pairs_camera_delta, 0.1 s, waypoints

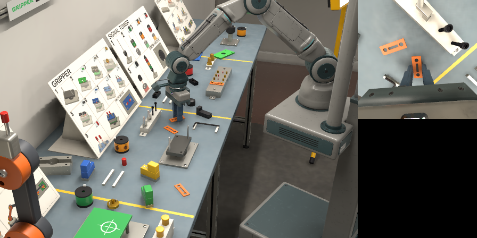R -4 -9 1769, 0 86 50, -48 -44 76, 21. Base. Camera 899, 0 -86 -50

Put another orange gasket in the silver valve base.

position x=+4 y=-37 z=-15 rotation rx=+0.0 ry=-0.5 rz=-0.1 grip=-21
